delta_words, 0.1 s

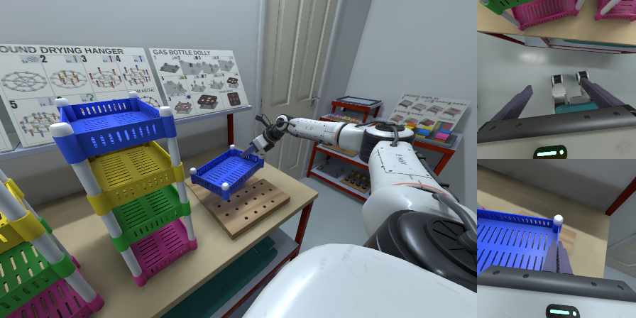R 25 390 712, -56 72 41, 58 0 81, 3. L -237 298 -47, 0 100 0, 63 0 77, 128. Base. Head -51 30. Camera 529, 0 50 87, 100 0 0

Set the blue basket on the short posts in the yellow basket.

R right 7 up 31 near 41 ccw 9 close 3 L right 0 tipaway 0 B500500500
